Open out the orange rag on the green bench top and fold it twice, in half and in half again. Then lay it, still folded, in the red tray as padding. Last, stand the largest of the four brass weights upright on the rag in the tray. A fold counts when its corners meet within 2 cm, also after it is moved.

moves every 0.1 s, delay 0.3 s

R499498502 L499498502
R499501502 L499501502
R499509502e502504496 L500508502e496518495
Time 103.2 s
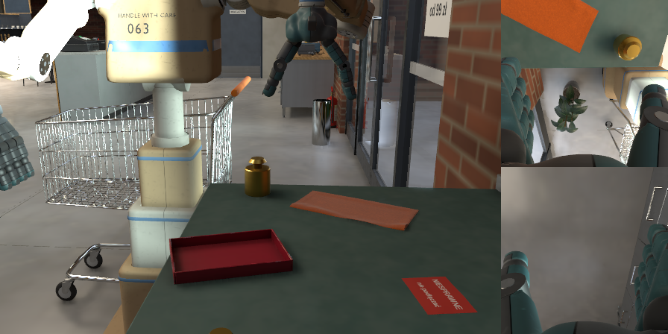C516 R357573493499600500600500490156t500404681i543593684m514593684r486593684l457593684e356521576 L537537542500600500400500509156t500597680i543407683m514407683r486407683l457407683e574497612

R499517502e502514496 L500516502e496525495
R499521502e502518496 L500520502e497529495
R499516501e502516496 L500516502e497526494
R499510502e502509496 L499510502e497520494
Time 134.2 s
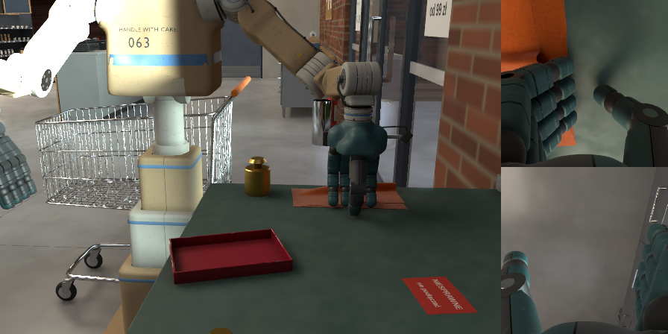C516 R357583493499600500600501490156t500404681i543593684m514593684r486593684l457593684e356531576 L559595507500600496491496400024t500527680i543476683m514476683r486476683l457476683e549535593

L499499502
L499499506
L499499511
L501500520
L502500527
L501500533i500499501m500499501r500499501
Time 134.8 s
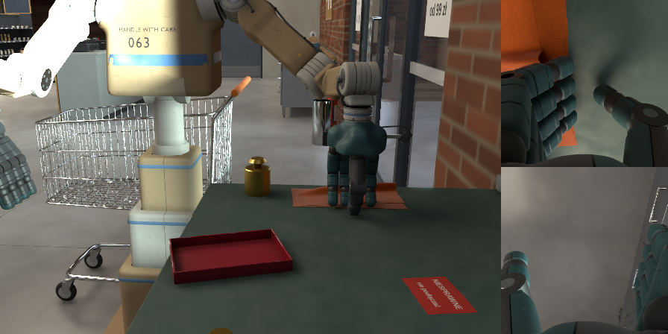C516 R357583493499600500600501490156t500404681i543593684m514593684r486593684l457593684e356531576 L559595509500600496491496400024t500527680i543477683m514477683r486477683l457477683e550535595

L502500535l500499501
L502500535
L502500534i500498501m500498501r500498501
L502500534l500498500
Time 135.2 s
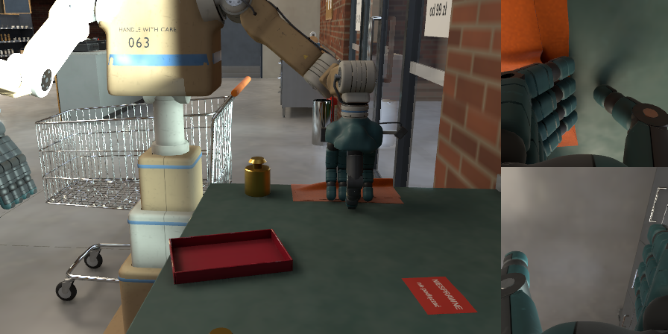C516 R357583493499600500600501490156t500404681i543593684m514593684r486593684l457593684e356531576 L560595519500600496491496401024t500527680i543477683m514477683r486477683l457477683e555536604

L502500532500499500500r500498500
L501500525i500498500m500498500
L500500517
L499500509i500499500
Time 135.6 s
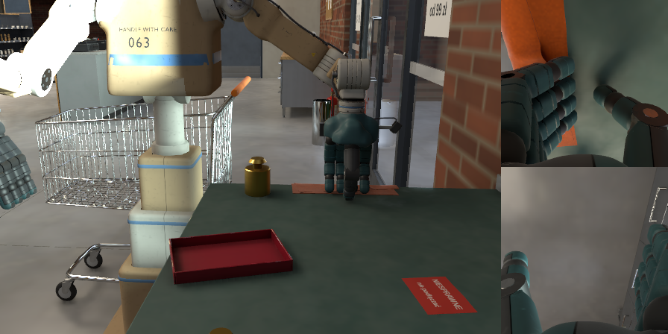C516 R357583493499600500600501490156t500404681i543593684m514593684r486593684l457593684e356531576 L561595532500600496491496400024t500527680i543477684m514477684r486477684l457477684e563533618

L500500504
hold
hold
hold
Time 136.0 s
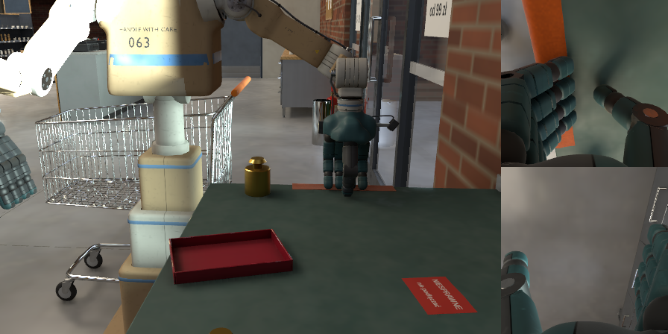C516 R357583493499600500600501490156t500404681i543593684m514593684r486593684l457593684e356531576 L561595538500600495492495400025t500527680i543476683m514476683r486476683l457476683e567530625

hold
L499500503500500500500
Li500500501
hold
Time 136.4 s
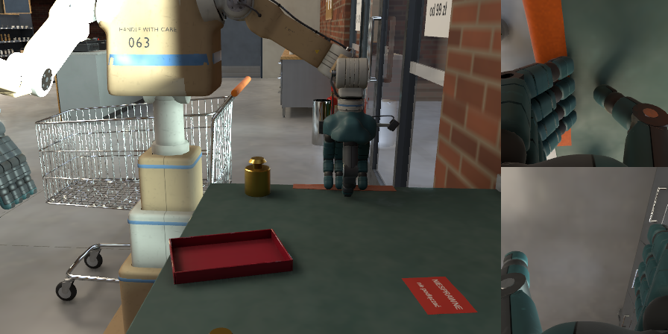C516 R357583493499600500600501490156t500404681i543593684m514593684r486593684l457593684e356531576 L561595538500600496492496400025t500527680i543476683m514476683r486476683l457476683e567530625

hold
L499500497
L499500490
L497500480
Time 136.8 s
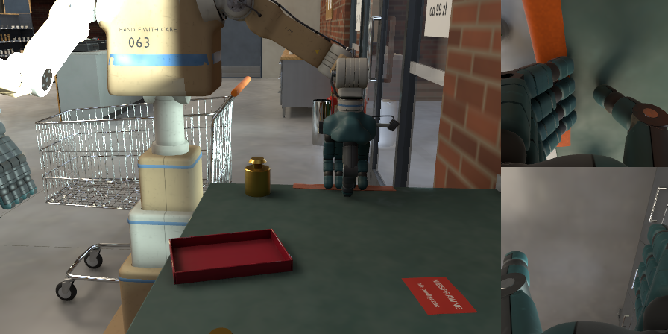C516 R357583493499600500600501490156t500404681i543593684m514593684r486593684l457593684e356531576 L561595538500600496492496400025t500527680i543476683m514476683r486476683l457476683e567530624

L495500471i500501500
L494500466m500500501l500500501
L494500464r500500501l500501500
L494500464
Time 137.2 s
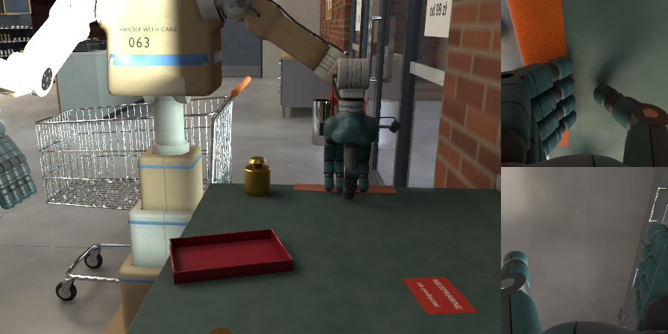C516 R357582493499600500600501490156t500404681i543593684m514593684r486593684l457593684e356531576 L561595530500600497492497400025t500527680i543476684m514476684r486476684l457476684e562534616

L494500464m500501500r500501500
L494500464
L494500464
L494500464
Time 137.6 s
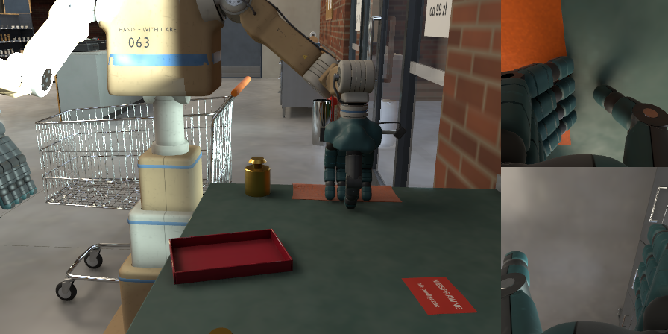C516 R357583493499600500600501490156t500404681i543593684m514593684r486593684l457593684e356531576 L559595514500600497492497400025t500527680i543476684m514476684r486476684l457476684e552536599

L494500464
L494500466
L494500469
L495500478
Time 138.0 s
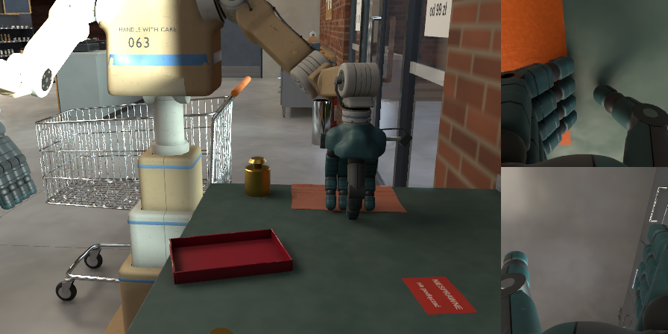C516 R357583493499600500600501490156t500404681i543593684m514593684r486593684l457593684e356531576 L557595498500600497492497400024t500527680i543476684m514476684r486476684l457476684e541531582

L496500487
L497500496
Lm500499500
Lr500499500
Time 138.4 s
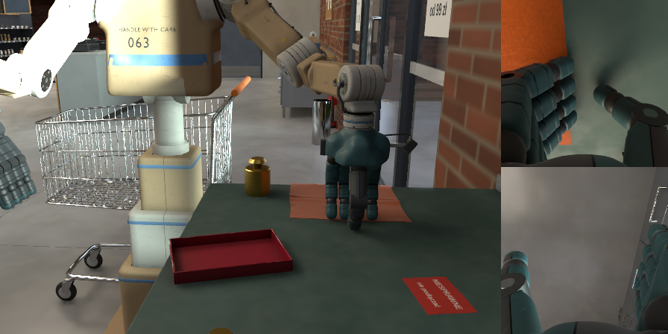C516 R357583493499600500600501490156t500404681i543593684m514593684r486593684l457593684e356531576 L555595488500600497492497400024t500527680i543476684m514476684r486476684l457476684e534524571

hold
L498499503
L498496503
L499492503
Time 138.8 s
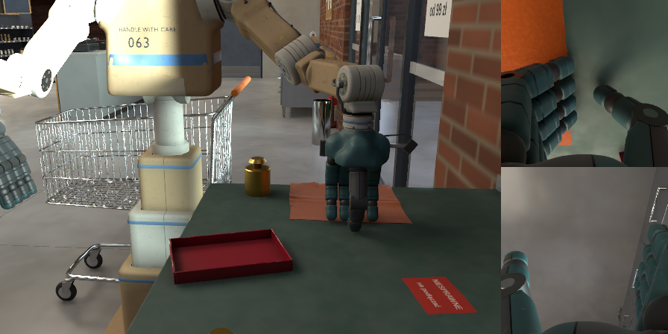C516 R357583493499600500600501490156t500404681i543593684m514593684r486593684l457593684e356532576 L555595486500600497491497400024t500527680i543477684m514477684r486477684l457477684e532522570

L499482505
L499472507501500500500
L499468508502500500500m500499500r500499500
L499467508502500500500m500499500r500499500
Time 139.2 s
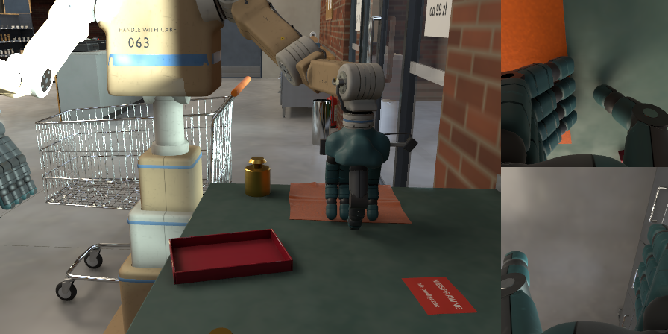C516 R357583493499600500600501490156t500404681i543593684m514593684r486593684l457593684e356531576 L555594486500600497491497400024t500527680i543476684m514476684r486476684l457476684e533523570

L499474507502499500500m500499500r500499500
L499482505m500499500r500499500
L499490504501500500500m500499500r500499500
Lm500499500r500499500
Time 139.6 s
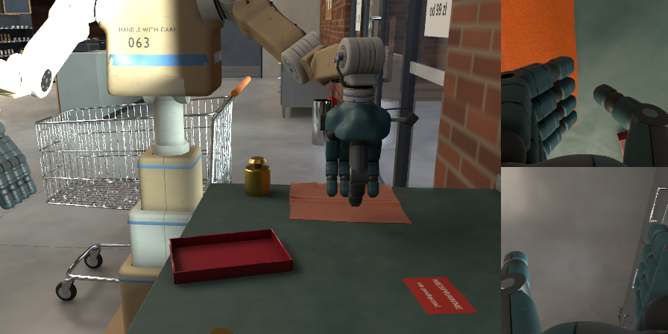C516 R357583493499600500600501490156t500404681i543593684m514593684r486593684l457593684e356532576 L555580489500600499492499400024t500527680i543476684m514476684r486476684l457476684e537521572

Lm500499500r500499500
Lm500499500r500499500
Lm500499500r500499500
Lm500499500r500499500
L498498503m500500499r500500499
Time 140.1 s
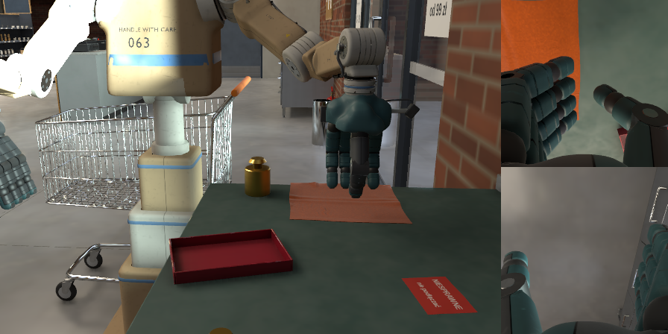C516 R357583493499600500600501490156t500404681i543593684m514593684r486593684l457593684e356532576 L555578489500600500492500400024t500527680i543476684m514476684r486476684l457476684e537520572

Lm500500499r500500499
Lm500499500r500499500
Lm500499500r500499500
Lm500499500r500499500
hold
Lt500488500i500489501m500489501r500489501l500489501
Li500483503m500483503r500483503l500483503
Li500483503m500483503r500483503l500483503
Li500483502m500483502r500483502l500483502
Li500483501m500483501r500483501l500483501
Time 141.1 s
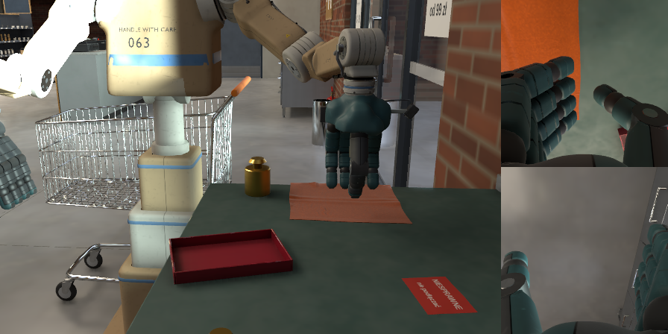C516 R357583493499600500600501490156t500404681i543593684m514593684r486593684l457593684e356532576 L555578489500600500492500400026t500523681i543472684m514472684r486472684l457472684e537521572

Li500483500m500483500r500483500l500483500
Li500483500m500483500r500483500l500483500
Li500482499m500482499r500482499l500482499
Li500482498m500482498r500482498l500482498
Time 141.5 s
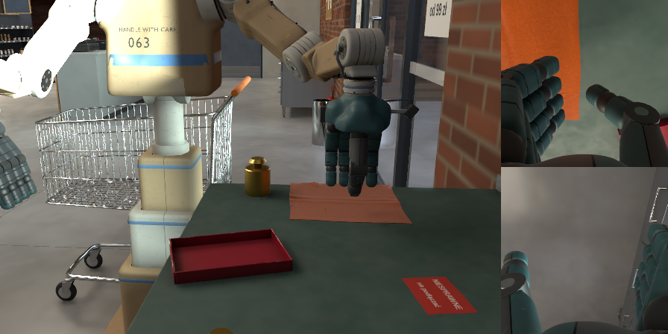C516 R357583493499600500600501490156t500404681i543593684m514593684r486593684l457593684e356532576 L555578489500600500492500400036t500516680i543454687m514454687r486454687l457454687e537521572

Li500482497m500482497r500482497l500482497
Li500483496m500483496r500483496l500483496
Li500485497m500485497r500485497l500485497
Li500489497m500489497r500489497l500489497
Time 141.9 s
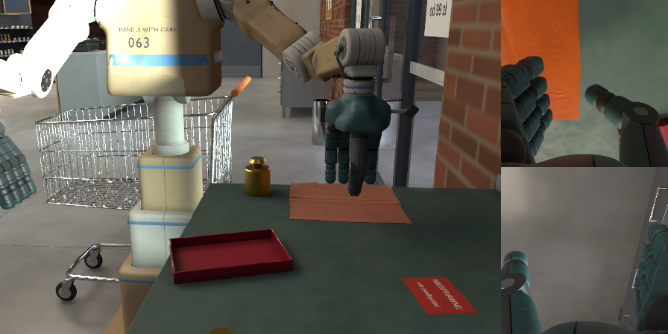C516 R357583493499600500600501490156t500404681i543593684m514593684r486593684l457593684e356532576 L555578489500600500492500400058t500515680i543431686m514431686r486431686l457431686e537521572

Li500492498m500492498r500492498l500492498
L497499502499500501500i500493499m500493499r500493499l500493499
L496500500498499502500
L494502499497499503500i500495499m500495499r500495499l500495499
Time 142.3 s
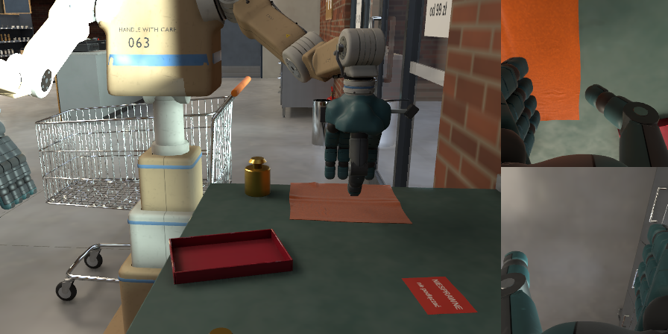C516 R357583493499600500600501490156t500404681i543593684m514593684r486593684l457593684e356532576 L555578489500600500492500400075t500515680i543414682m514414682r486414682l457414682e537521572

L492504498496498504500i500494499m500494499r500494499l500494499
L490506496495498505500i500494498m500494498r500494498l500494498
L488507495494497506500i500494499m500494499r500494499l500494499
L485508494492496508500i500494498m500494498r500494498l500494498
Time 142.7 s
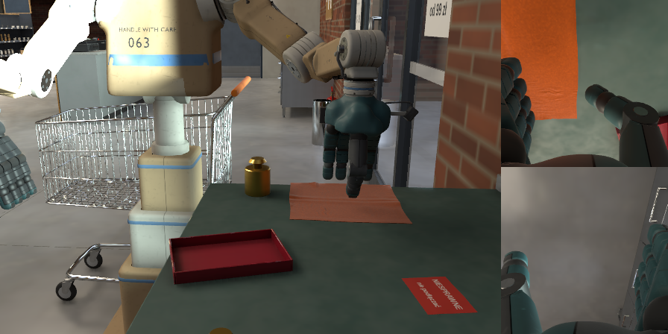C516 R357583493499600500600501490156t500404681i543593684m514593684r486593684l457593684e356532576 L553580488497600497493497400081t500515680i543408681m514408681r486408681l457408681e538522573

L483509493491495510500
L482508493491495511500i500494498m500494498r500494498l500494498
L480506492491494513500i500495498m500495498r500495498l500495498
L479505492490492515500i500495498m500495498r500495498l500495498
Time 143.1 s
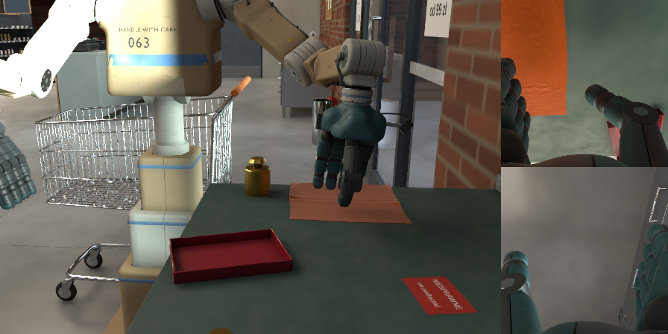C516 R357583493499600500600501490156t500404681i543593684m514593684r486593684l457593684e356532576 L548584485489599489498489401088t500515680i543401679m514401679r486401679l457401679e539525575

L478503492489490516500i500495498m500495498r500495498l500495498
L478500493490489518500i500495498m500495498r500495498l500495498
L477500493490488520500i500496498m500496498r500496498l500496498
L479500493489486522500i500497499m500497499r500497499l500497499
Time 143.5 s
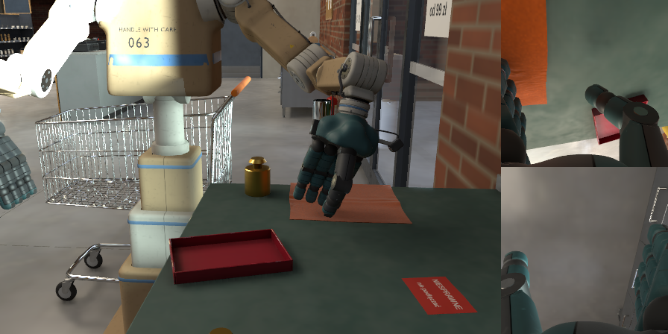C516 R357583493499600500600501490156t500404681i543593684m514593684r486593684l457593684e356532576 L540588481472593474511476403094t500515680i543395677m514395677r486395677l457395677e542529581

L480498494488484524500i500498499m500498499r500498499l500498499
L484495495487482526500i500499500m500499500r500499500l500499500
L490490498488481527500i500501501
L496483501490480528500m500501501r500501501l500501501
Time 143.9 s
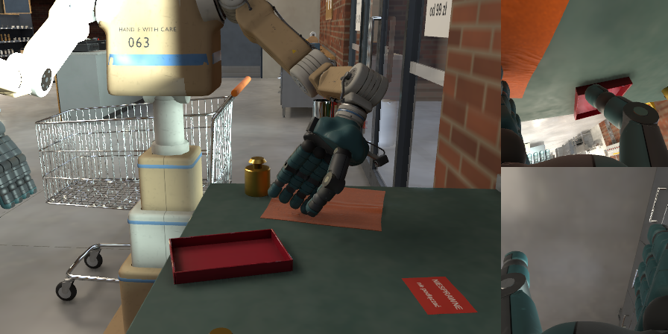C516 R357583493499600500600501490156t500404681i543593684m514593684r486593684l457593684e356531576 L530585476453577456539473412102t500515680i543387673m514387673r486387673l457387673e545535589

L503477502492479528500
L511475503494479529500
L518474503495478530500
L525472504495478530500
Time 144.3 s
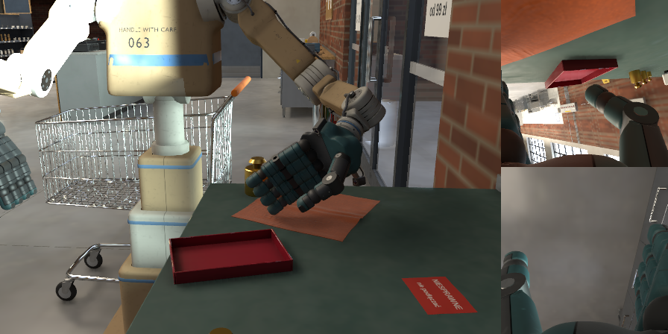C516 R357583493499600500600501490156t500404681i543593684m514593684r486593684l457593684e356531576 L527581474444549433571486431102t500515680i543387674m514387674r486387674l457387674e549542603

L531469505496478530500
L536466506496478529500
L539465507497478527500
L540466508498479526500
